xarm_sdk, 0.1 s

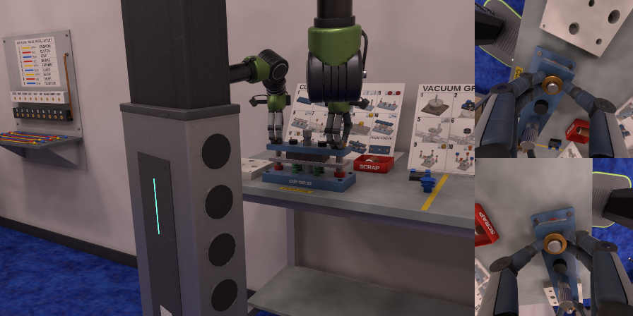R 443 46 132, 0 1 -100, -98 -20 0, 26, tips 0 -22 145, 12 21 146, -12 22 146. L 384 240 132, 0 0 -100, 82 58 0, 22, tips 0 19 144, 12 -20 146, -12 -20 146. Base. Camera -558 -728 387, 61 76 -23, 77 -63 -5
right.set_servo_cartesian([442.8, 46.4, 132.3, -179.9, 0.3, -78.6])
right.set_gripper_position(178)
right.move_thumb(0.0, -22.0, 144.5)
right.move_index(11.5, 20.9, 146.1)
right.move_middle(-11.5, 21.9, 146.3)
left.set_servo_cartesian([383.6, 239.9, 131.8, 179.7, -0.2, 125.2])
left.set_gripper_position(150)
left.move_thumb(0.0, 19.5, 144.4)
left.move_index(11.5, -19.9, 145.6)
left.move_middle(-11.5, -19.9, 145.7)
base.move(0.0, 0.0, 0.0)

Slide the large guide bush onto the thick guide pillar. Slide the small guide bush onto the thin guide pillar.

right.set_servo_cartesian([443.0, 46.3, 131.6, -179.8, 0.2, -78.6])
right.set_gripper_position(78)
right.move_thumb(0.0, -14.1, 143.1)
right.move_index(11.5, 14.6, 145.0)
right.move_middle(-11.5, 13.5, 144.3)
left.set_servo_cartesian([383.3, 240.2, 130.3, 179.7, -0.3, 125.3])
left.set_gripper_position(52)
left.move_thumb(0.0, 6.9, 139.6)
left.move_index(11.5, -10.2, 142.4)
left.move_middle(-11.5, -9.3, 142.4)
base.move(-0.1, -0.1, 0.0)
